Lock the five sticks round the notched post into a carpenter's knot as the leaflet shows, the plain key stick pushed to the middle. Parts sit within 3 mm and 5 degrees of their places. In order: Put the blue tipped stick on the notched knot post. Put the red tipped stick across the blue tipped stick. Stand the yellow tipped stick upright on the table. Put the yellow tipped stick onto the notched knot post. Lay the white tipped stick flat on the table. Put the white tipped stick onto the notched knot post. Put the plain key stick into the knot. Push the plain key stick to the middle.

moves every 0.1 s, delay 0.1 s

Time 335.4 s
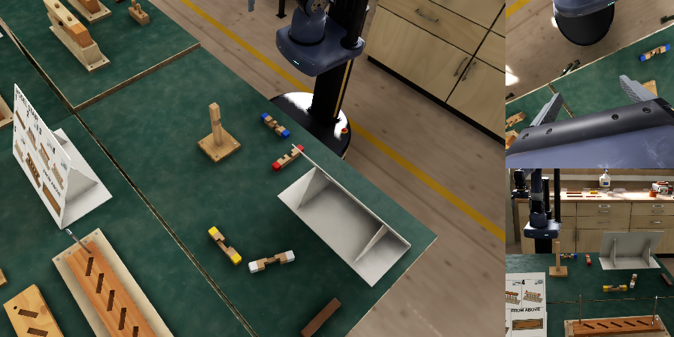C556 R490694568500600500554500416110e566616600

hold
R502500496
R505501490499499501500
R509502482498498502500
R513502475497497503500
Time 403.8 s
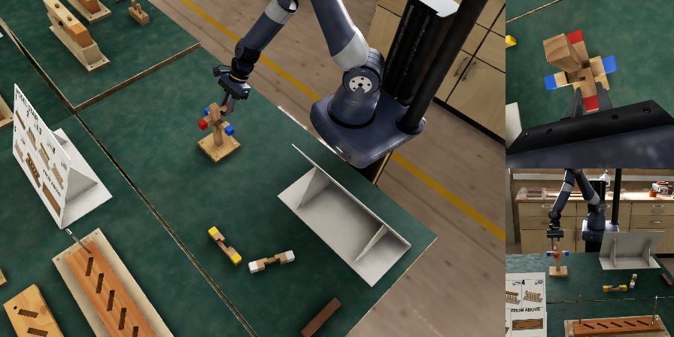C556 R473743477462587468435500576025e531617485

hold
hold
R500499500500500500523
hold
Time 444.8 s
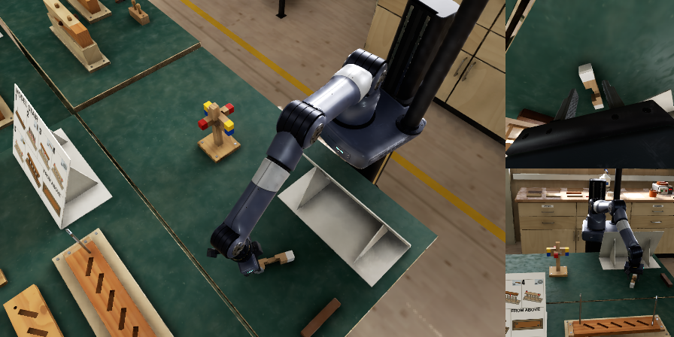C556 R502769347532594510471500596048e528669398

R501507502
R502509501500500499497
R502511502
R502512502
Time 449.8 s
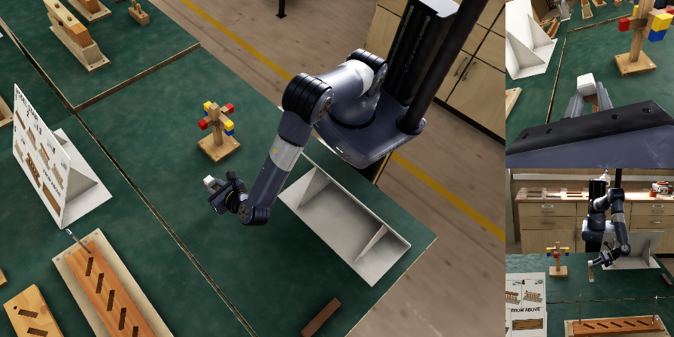C556 R463747405440542568574495568025e530653403

R497507508
R499508503
R500506501500500500500
hold
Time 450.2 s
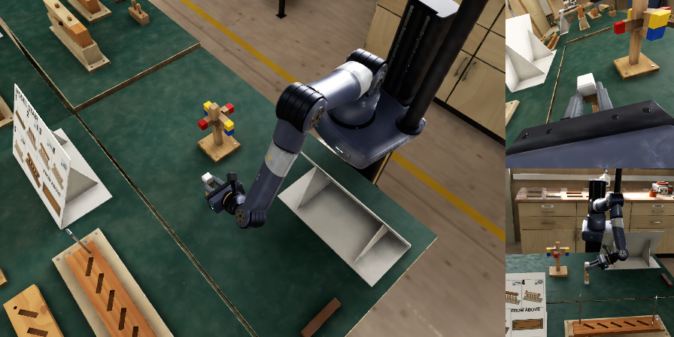C556 R461750409440535572577500564025e527659402

hold
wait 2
R500500502
R500501502
R501501501
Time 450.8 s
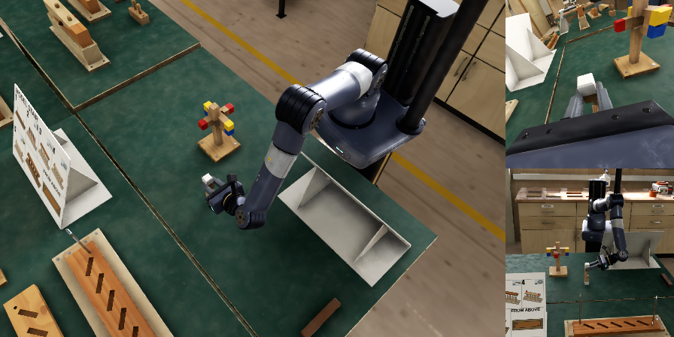C556 R461751409440535572577500564025e527660402

R501501501
hold
R500500501
R500500501
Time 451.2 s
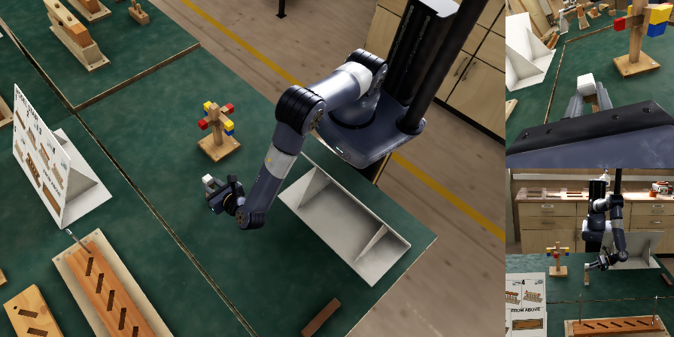C556 R461752409440535572577500564025e527660402

R501501501
hold
R500501501
hold
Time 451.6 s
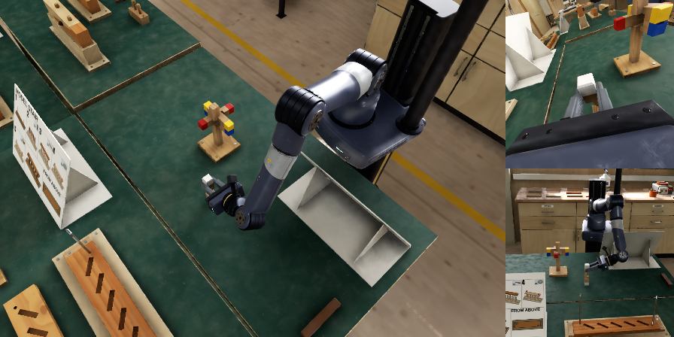C556 R461752409440535572577500564025e527661401

R501499501
hold
hold
R500499502
hold
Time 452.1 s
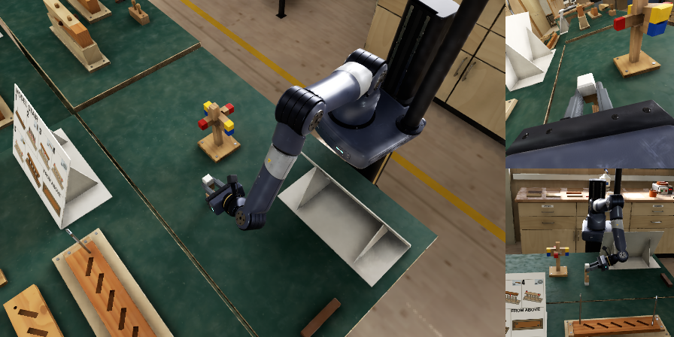C556 R461752409440535572577500564025e527661401

hold
hold
R500500501500500500540
R500500501500500500540
R501500501500500501540
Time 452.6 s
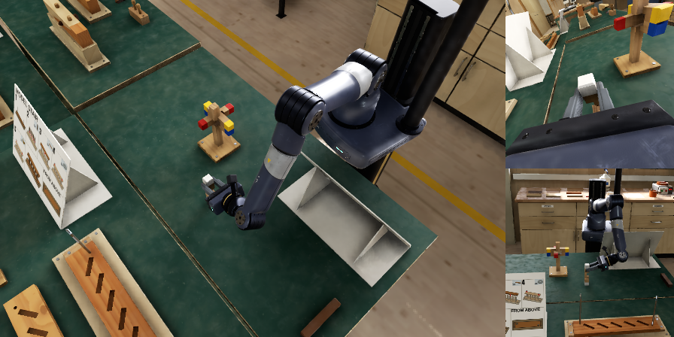C556 R461752409440535572577499564032e527661402

R501499501500500501538
hold
hold
hold
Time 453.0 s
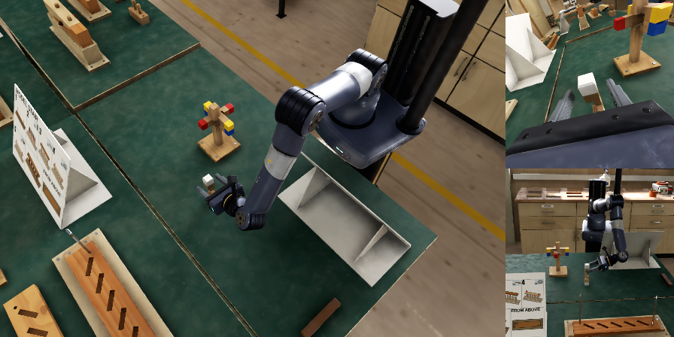C556 R461752409440534572577500564068e527661401

hold
R500499501499500499500
R500499501498501498500
R501499502496502497500
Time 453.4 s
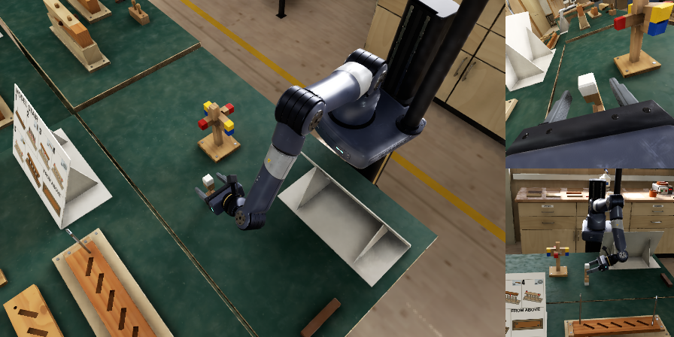C556 R461752409440536572577500564075e527661402

R501498501493504495500
R501497501491505493500
R501497501489506492500
R501498501487508492500
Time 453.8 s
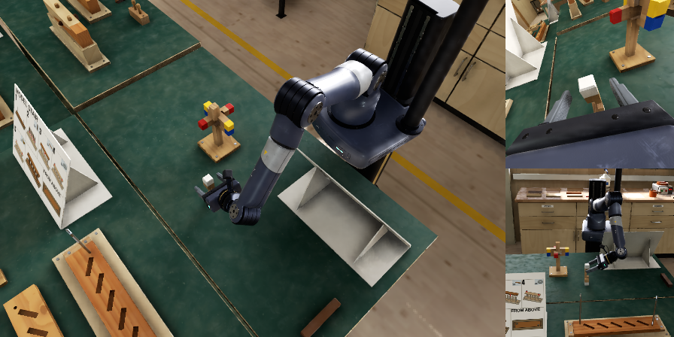C556 R462752409448548571581500559075e526657404

R500498501487509492500
R500497500487509492500
R501497501486509492500
R501497500486509493500
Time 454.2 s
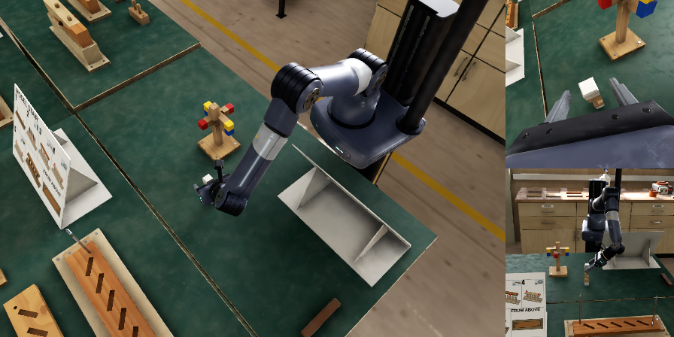C556 R462751408464567565588500548075e524650409

R501498501487510494500
R500499501487511494500
R500499501486511495500
R501498501486511496500
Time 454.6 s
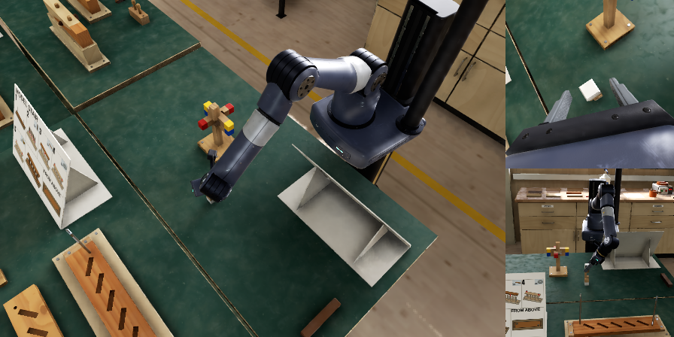C556 R462751408480581554594500534075e522646415

R501498501487511496500
R500499501487511496500
R501499500486512497500
R501499500486512498500
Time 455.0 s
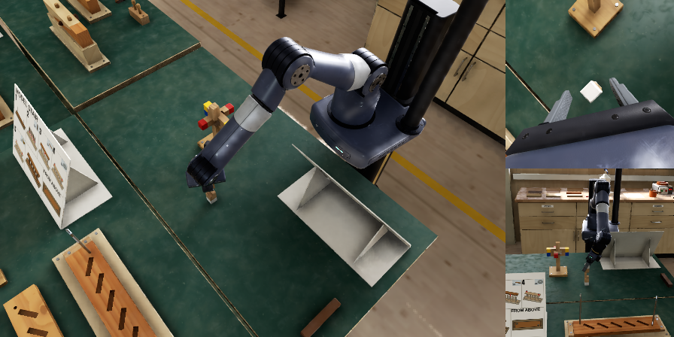C556 R462750408493592539598500517075e520643422

R501499501487512499500
R501499501487512500500
R501500500487512500500
R501500501488513500500
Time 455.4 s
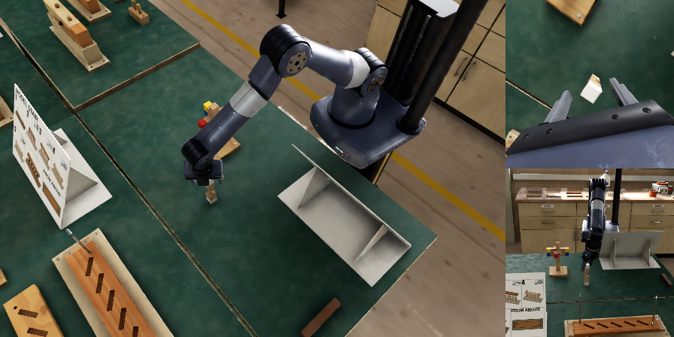C556 R462750408499598521600501499075e518639428

R501500501488513501500
R501500501488513502500
R501500500488513502500
R501500500488513502500
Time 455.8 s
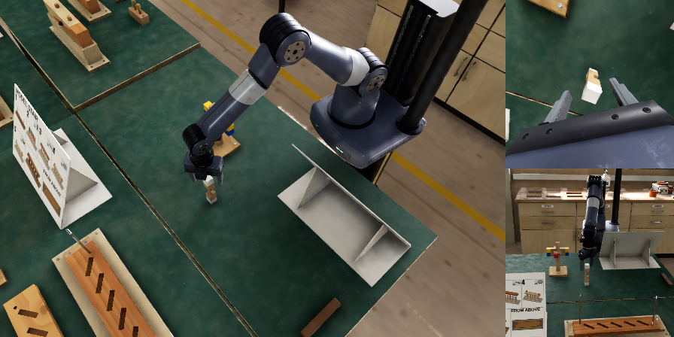C556 R462751408500600503598501479075e518635434

R501500501488513503500
R501500501489513504500
R501501500490513505500
R501501500490514505500
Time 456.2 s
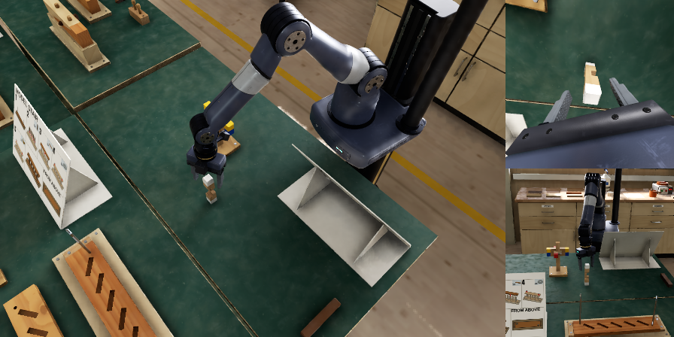C556 R462751408494599487592501460075e519632439

R502501500490514505500
R501501500491514505500
R501501500492515505500
R501501501493515505492
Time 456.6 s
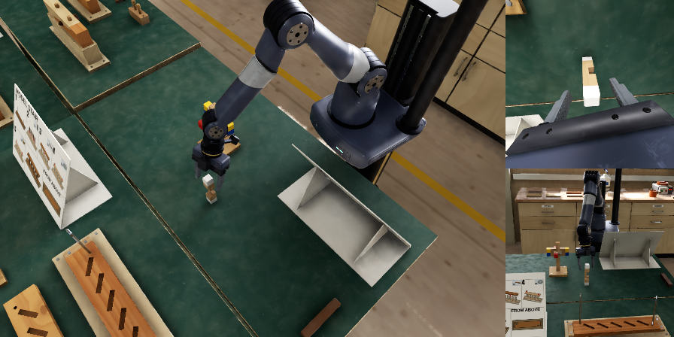C556 R462752408482595476581500441075e520629441

R501501501494514505500
R501501501495512505489
R501501501497509504500
R501500501498506502500
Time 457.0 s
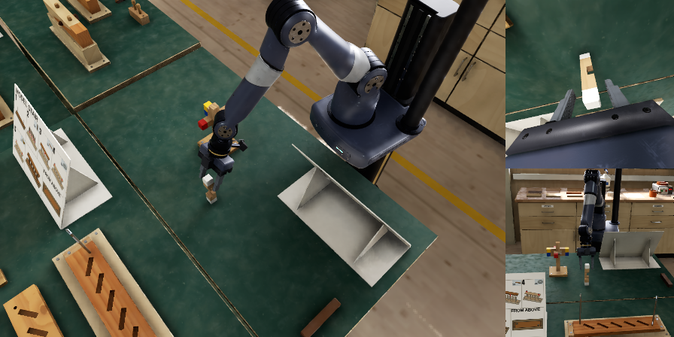C556 R462753408470591473567500426059e522628441

R500500500499503501500
hold
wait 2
R501499501
hold
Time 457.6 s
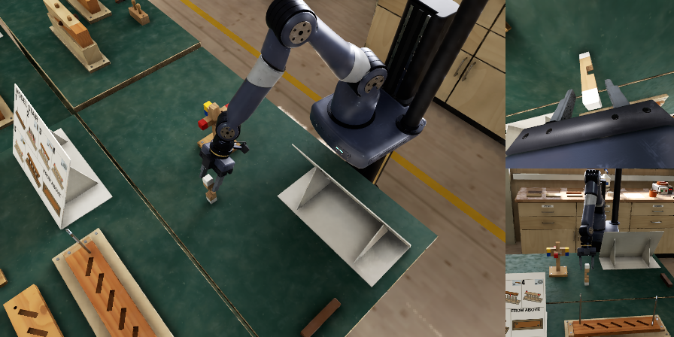C556 R462753408467591473564500423059e522627441

R502499500
hold
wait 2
R500499500499500500488
R501498500499500500460
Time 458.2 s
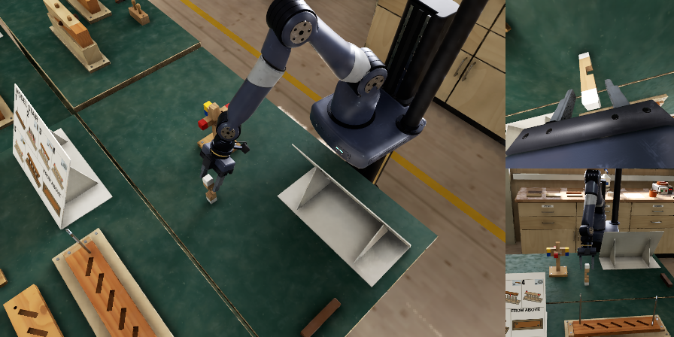C556 R463753408467591473564500423059e522627441

R501498501500500500460
R501499501500500500460
R500500500500500500462
hold
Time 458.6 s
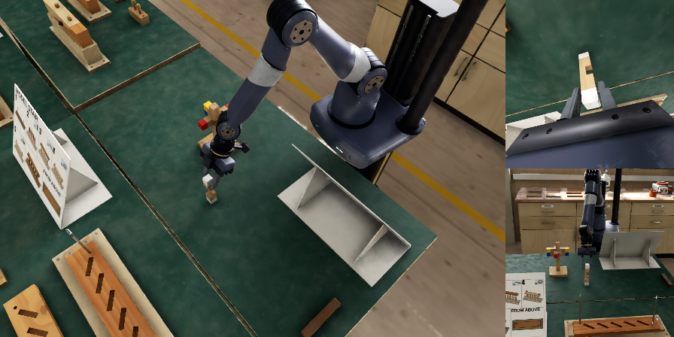C556 R463753407468591473564500423029e522627441

hold
hold
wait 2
R502495503
R504491505
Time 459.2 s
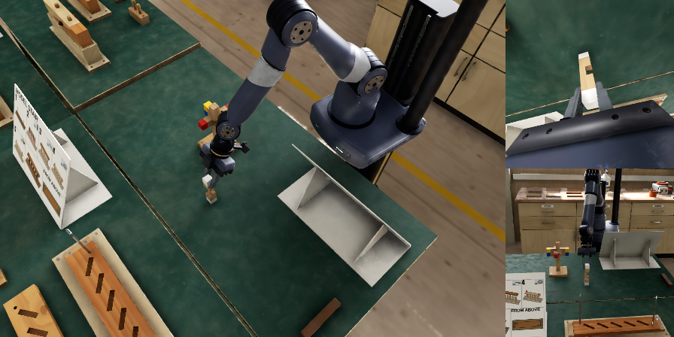C556 R463753407468591473564500423025e522627441

R507487509
R509486513
R513486518
R515487522
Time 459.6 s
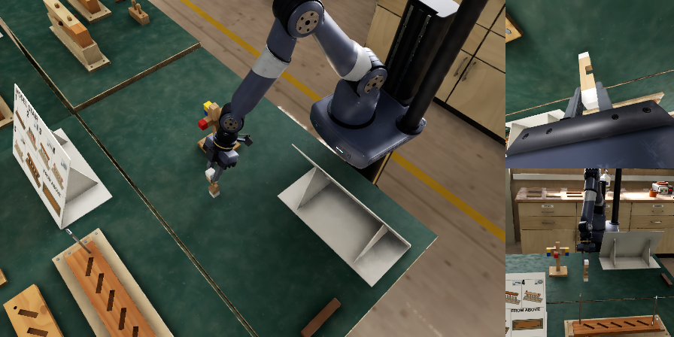C556 R466747412468591473564500423025e525623444

R518489524
R519492526
R520493526
R520493526
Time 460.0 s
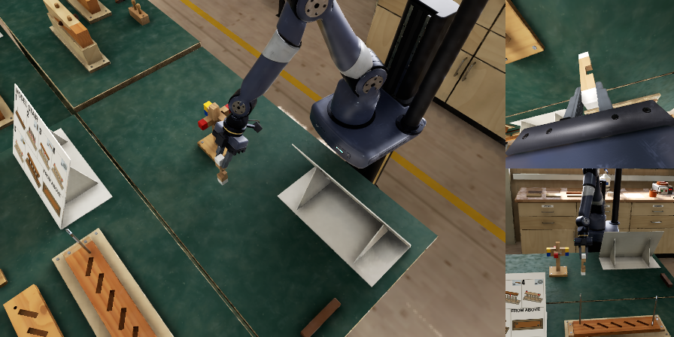C556 R474743422467590473564500423025e531617450

R520492526
R520493526
R520493526
R519493525
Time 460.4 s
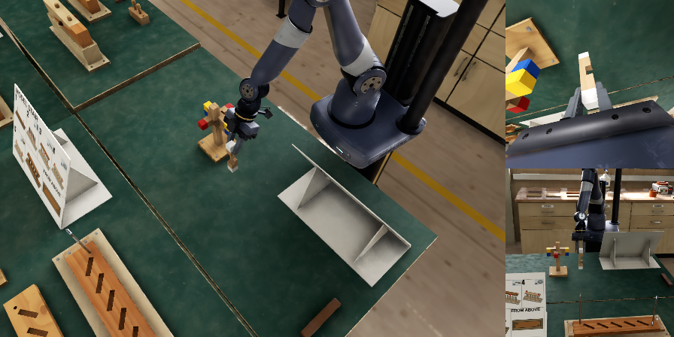C556 R482740433467590473564500423025e537611457

R520493525
R520494526
R519494526500499500500
R517494525
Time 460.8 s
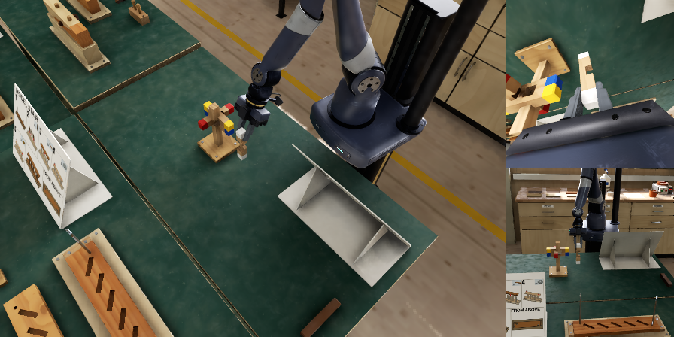C556 R491737444467590472564500424025e544607463

R513494526
R507495527
R499497528
R491497528
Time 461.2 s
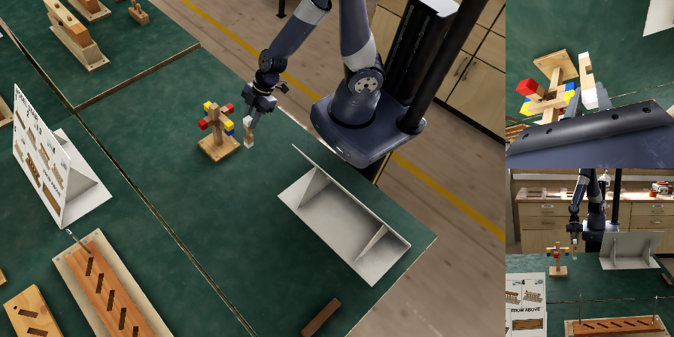C556 R495735456468590472565500424025e549605469

R485498526
R481498523
R480499518
R481499514
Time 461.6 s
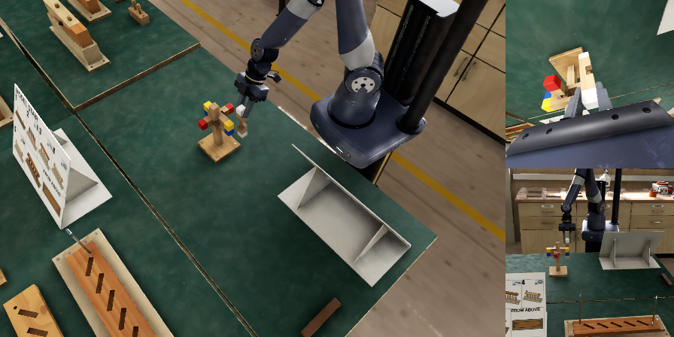C556 R488734466468590472565500424025e547606474

R485499510
R489499506
R495499502
R498499501
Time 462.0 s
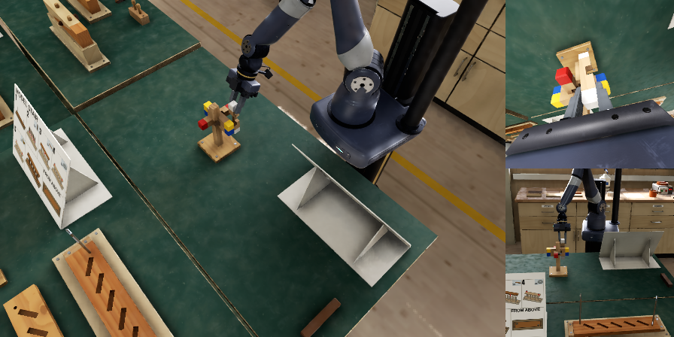C556 R482734470468591472565500424025e543608477

R500500500
hold
hold
R499499500
R497499500
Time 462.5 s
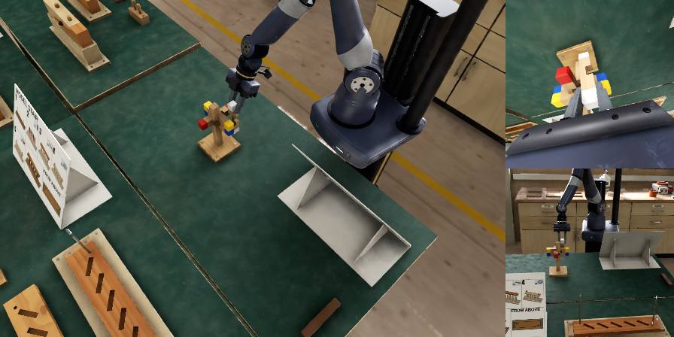C556 R482734470468590472565500424025e543608477

R495500500
R493500501
R492499501
R493499500
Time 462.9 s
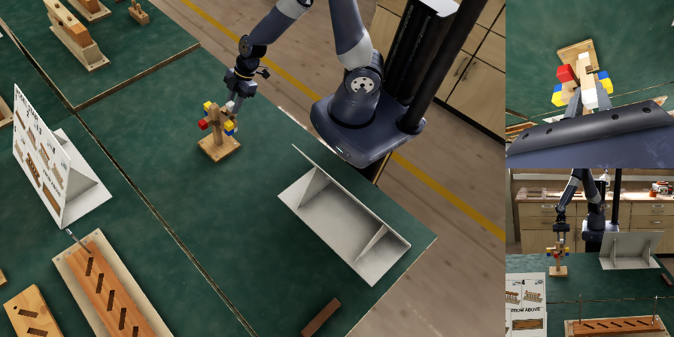C556 R480734470468591472565500424025e542609477

R494500500
R496500500
R498499500
hold
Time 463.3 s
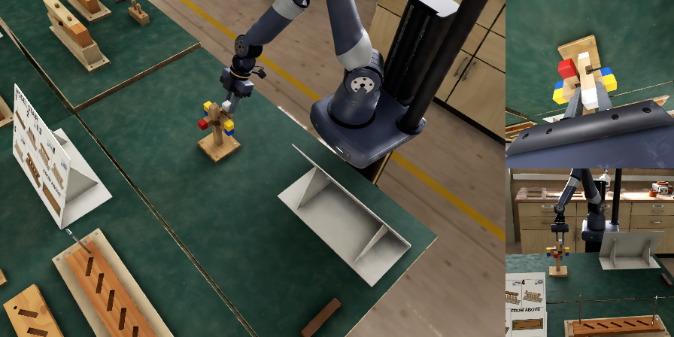C556 R477734470468590472565500424025e540609477

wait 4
R500500500
hold
R500500500
hold
hold
hold
R500499500
hold
R500499499
hold
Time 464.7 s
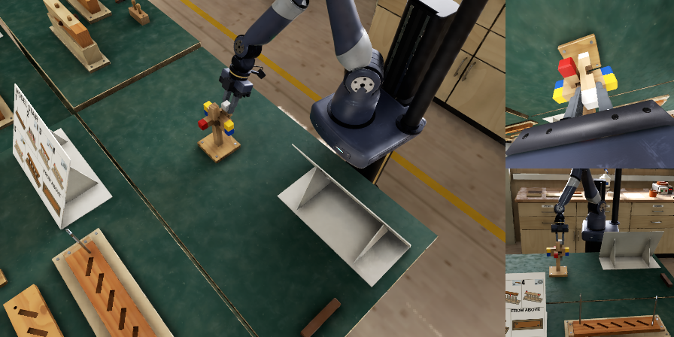C556 R477734470468590472565500424025e540609477

hold
R500499500
R499499499
hold
hold
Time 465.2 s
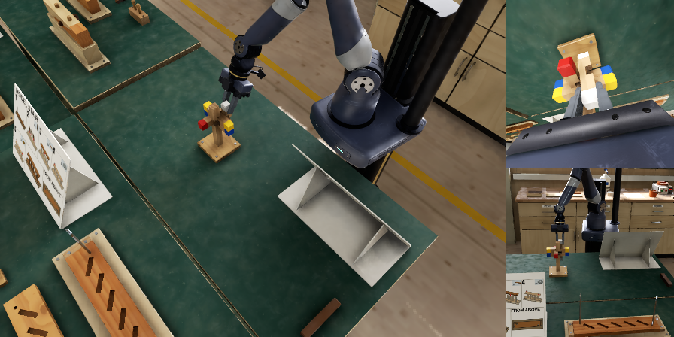C556 R476733470468590472565500424025e540609476

R500500500
hold
hold
R499500499
hold
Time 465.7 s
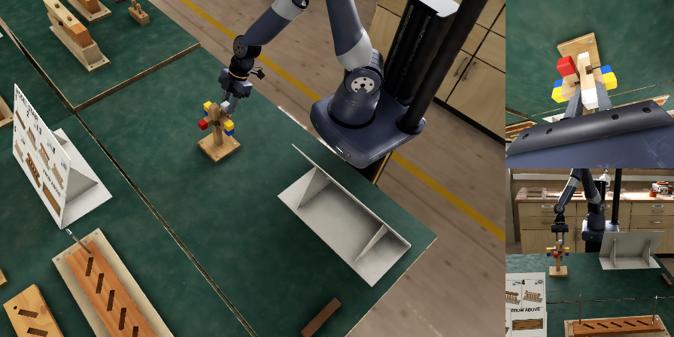C556 R476733470468590472565500424025e540610476

hold
R500500500
hold
hold
R499500499
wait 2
